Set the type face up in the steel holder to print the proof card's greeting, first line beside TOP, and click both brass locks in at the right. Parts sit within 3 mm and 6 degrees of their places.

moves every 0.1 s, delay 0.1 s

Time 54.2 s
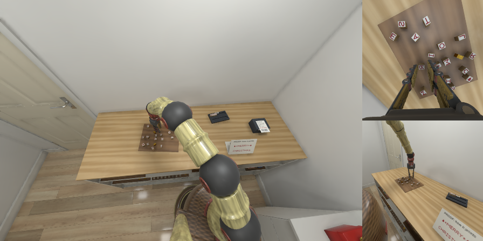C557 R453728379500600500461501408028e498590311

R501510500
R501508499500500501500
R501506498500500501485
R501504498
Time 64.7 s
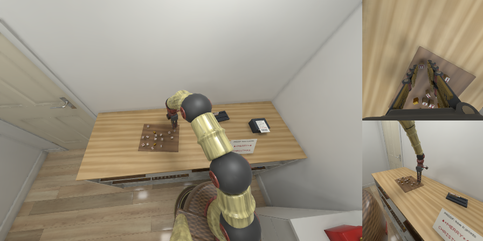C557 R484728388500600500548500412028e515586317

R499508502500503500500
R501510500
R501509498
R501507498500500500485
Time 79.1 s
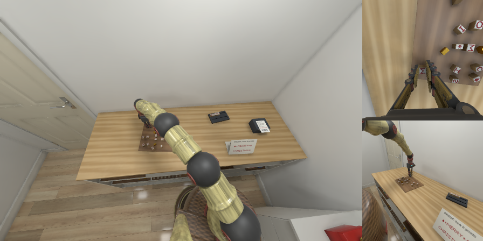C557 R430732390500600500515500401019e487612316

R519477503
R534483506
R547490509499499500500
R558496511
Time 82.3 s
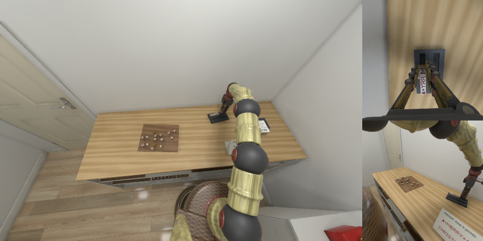C557 R597729426500600500527500404019e575612334

hold
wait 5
R499499498
hold
hold
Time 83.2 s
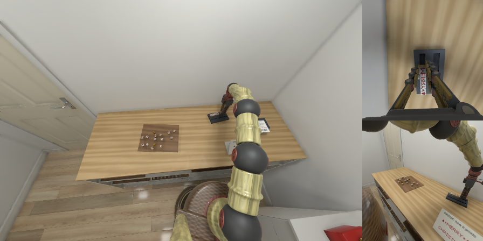C557 R597730426500600500527500404019e575612334

hold
R500501498502500500500
R500503497504500501500
R501505496505500501500
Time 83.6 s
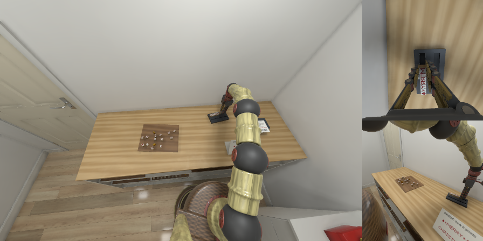C557 R597730426500600501527501404019e575612334

R501504497505499501500
R501503497504499501500
R501502497502498501500
R501501498501498501500
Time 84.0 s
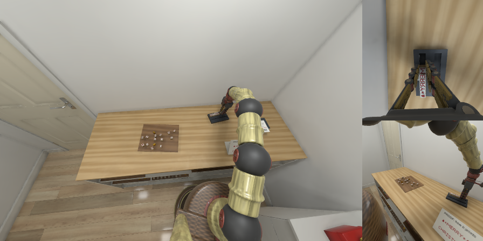C557 R597733426498600508528508404019e576609332

R500500497500498500500
R498500497
R497500497
R496499496499500500500
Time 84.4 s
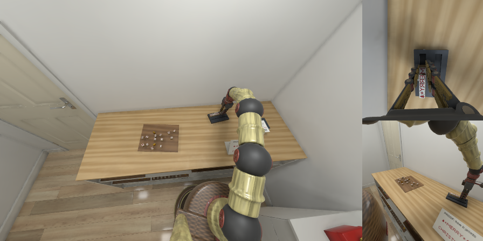C557 R597733426498600509530509405019e576609332

R495499497497500500500
R495500498494502499500
R497502499493503498500
hold
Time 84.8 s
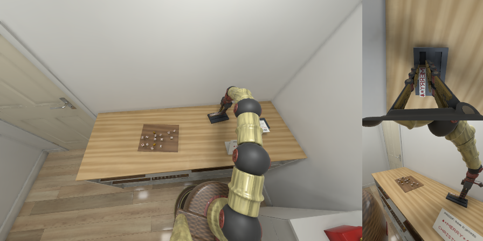C557 R595734426499600504529504404019e575611333

hold
R500499498500500500500
hold
hold
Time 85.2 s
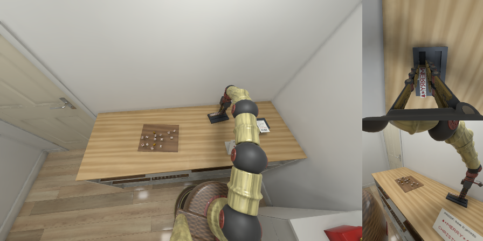C557 R595734426500600501527500404019e574614335

hold
R500499498500500500514
R500499498500500500509
hold
hold
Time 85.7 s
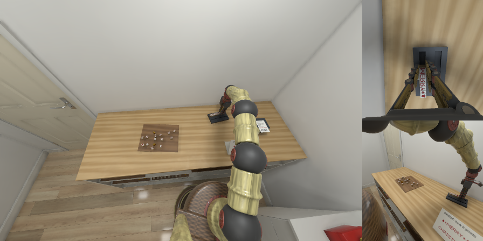C557 R595734426501600500528500404019e574614335

hold
hold
hold
R500496498
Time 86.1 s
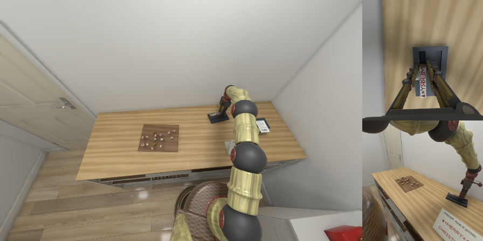C557 R595735426500600500528500404028e574614335

R500494498
R500489499
R498486497500501501500
R491484494500502501500
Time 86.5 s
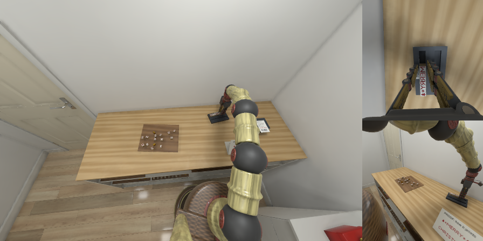C557 R595733426500600500528500404028e574613334

R482485489500503500500
R469488484500505500500
R457493479500508500500
R448497475500509500500
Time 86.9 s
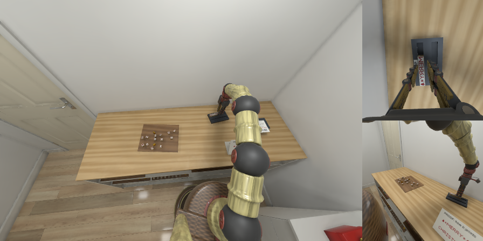C557 R586727422500600500523500403028e569603332

R445498474500510500500
R444498473499510500500
R444498472499510500500
R444498473499510501500
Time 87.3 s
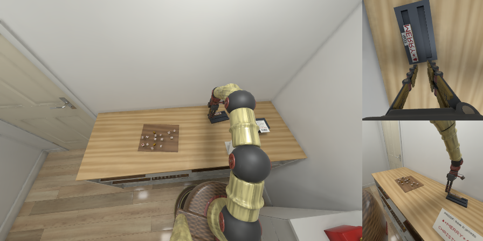C557 R564727412501600501508501400028e557592328

R445498473500510501500
R445498472500510501500
R444498472499510501500
R444498473499510501500
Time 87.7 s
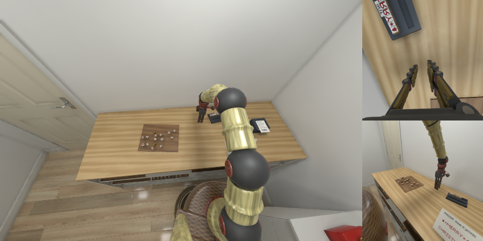C557 R539727400501600501493501400028e544585323

R444498474500510501500
R444499473500510501500
R445499472499510500500
R446499473499510500500
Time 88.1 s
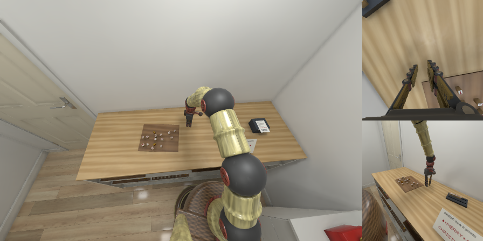C557 R515727389500600501478501403028e531581318

R449500475500509501500
R458500480500507501500
R469499484500506501500
R483499491
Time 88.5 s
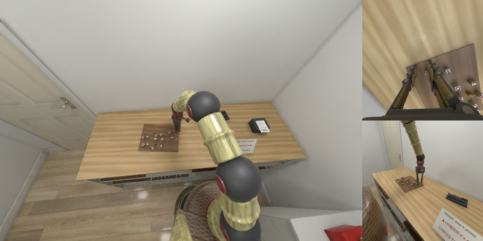C557 R493728380501600501465501406028e519580313

R493499495
hold
R500498499
hold
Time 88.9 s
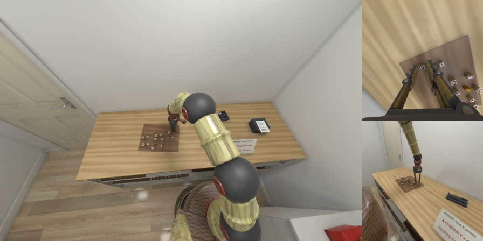C557 R488728377500600501462501407028e516580312

hold
hold
R501498498500501500500
hold
R501498499
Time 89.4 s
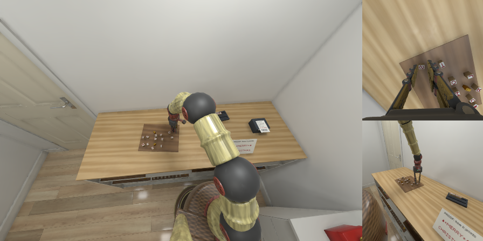C557 R488728377500600500462500408028e516580312

hold
hold
R501498499
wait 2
R501501501
R502504503500501500500
R502507502
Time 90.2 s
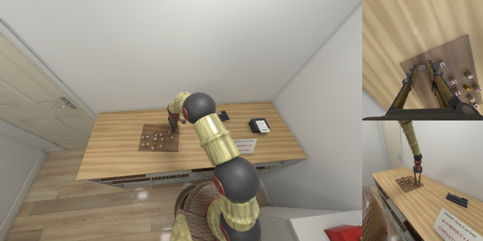C557 R488728378500600500461500408028e516581313

R501509500500501501500
R501509498
R501507498500500500485
R500504499
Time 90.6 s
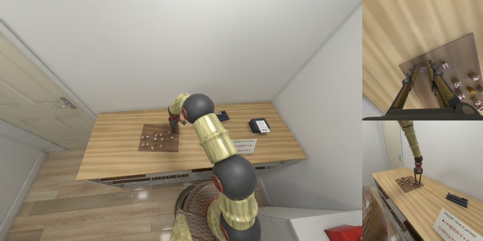C557 R489733378500600500460499408028e516584314

R500502499
hold
hold
hold
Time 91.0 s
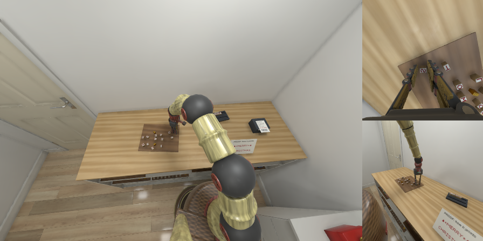C557 R489735378500600500460500408027e516585315

hold
hold
hold
R501498499501500500493
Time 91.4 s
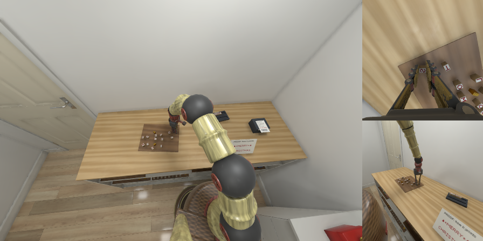C557 R488735378500600500460500408019e516585315

hold
R501498498500500500504
hold
hold
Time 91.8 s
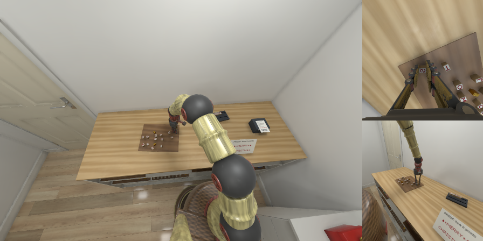C557 R489735378500600500460500408019e516585315

R500496499
R500493499
R501487499
R503481499
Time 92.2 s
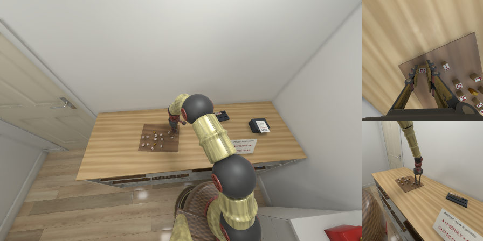C557 R488733378500600500460500408019e516585315

R509477501500499500500
R517479504500497500500
R530485510500493500500
R542492513499491500500
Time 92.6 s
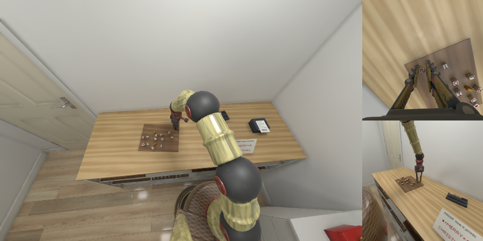C557 R494725380500600501463500407019e519579313

R551496516500489500500
R555497518500488500500
R557498518500488500500
R557498519501487499500
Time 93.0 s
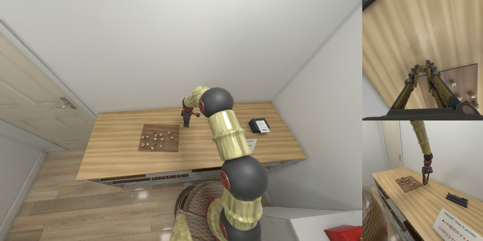C557 R515724388499600499480499402019e530578316

R557498519501487499500
R557498518501488499500
R557498519501488499500
R557498518500487499500
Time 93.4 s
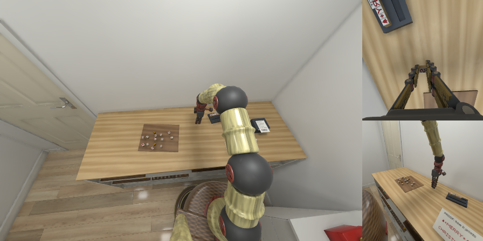C557 R540724396499600500498500400019e543581320

R557498519500487499500
R556499519501488500500
R553501517501489500500
R547503514501490499500
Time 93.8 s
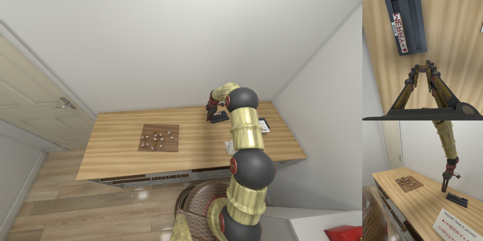C557 R564724404499600499517500401019e556586324

R534506510501493499500
R521508506501495499500
R510508503
R503507500
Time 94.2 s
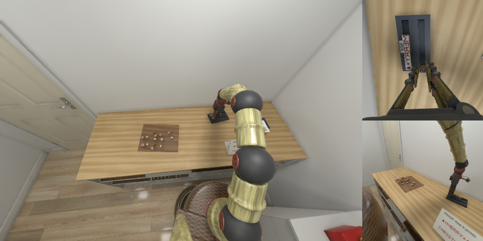C557 R576728409500600500527500404019e564592327

R500505498500500500500
hold
R501499499
hold
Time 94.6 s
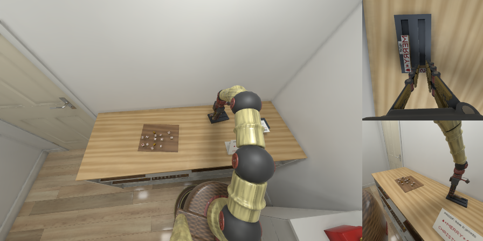C557 R577730409500600500527500404019e565594327

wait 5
R500498498
hold
hold
hold
R500501498
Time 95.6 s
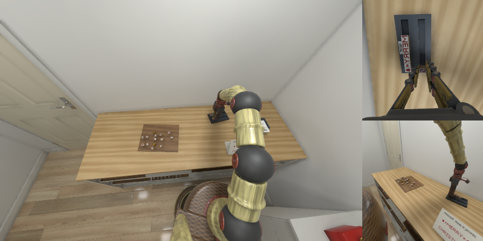C557 R577730409500600500527500404019e565594328

R500504497
R500505497
R500504498
R500503499
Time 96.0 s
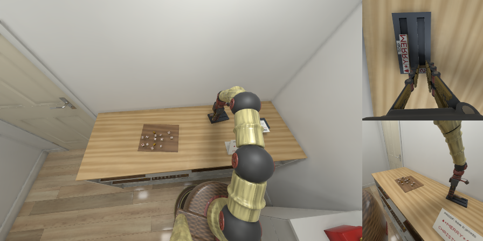C557 R577732408500600500527500404019e565595328

R500505499
R498505498
R496504497
R495505496
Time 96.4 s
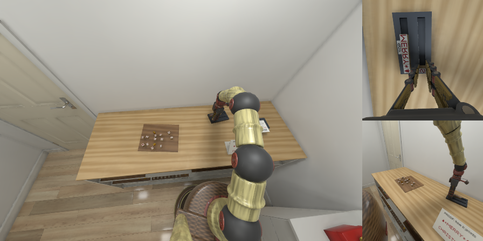C557 R576733409500600500527500404019e564596329

R497504496
hold
hold
R501498498500500500500
hold
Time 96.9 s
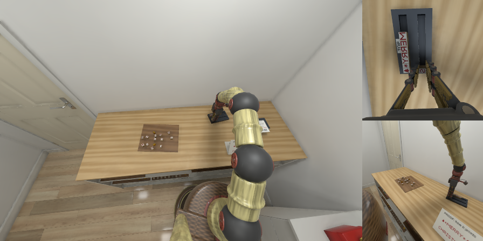C557 R575734409500600500527500404019e564596328

hold
R500498498
R500498498500500500515
R500498498500500500509
hold
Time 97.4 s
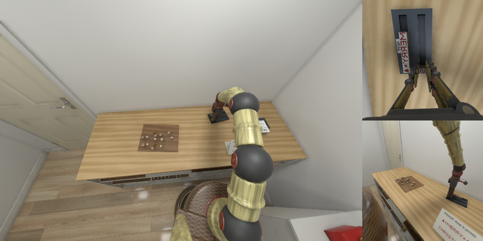C557 R575734408501600501527500404019e564596328

hold
hold
hold
hold
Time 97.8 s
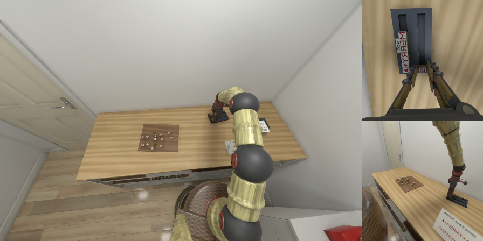C557 R575734408501600500527500404028e564596328

R500497498500500501500
R499495498
R500489498
R497485497
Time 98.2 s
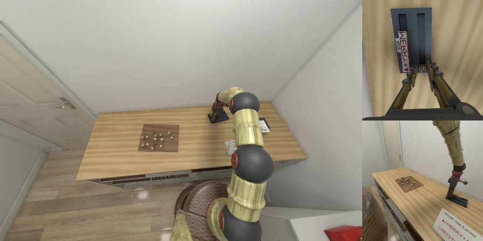C557 R575734408500600500527500404028e564596328

R490483495
R480486491500499500500
R467489487
R454495481499499500500
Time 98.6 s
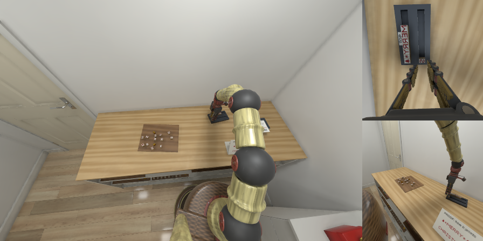C557 R568728406500600501528501404028e561590326

R446497479
R443498479500499500500
R443498478500498500500
R443498478
